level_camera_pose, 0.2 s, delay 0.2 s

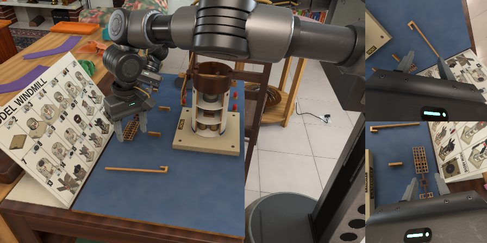R -160 572 861, -31 72 -62, -95 -27 16, 43. L -135 497 598, 0 100 0, -82 0 -58, 60. Base. Camera 661, 1 61 79, 100 -1 0
R460643465469572438405473516043 L466624400500600500418500442060 B500500500

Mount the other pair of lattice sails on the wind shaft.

R460653465469572438405473516034
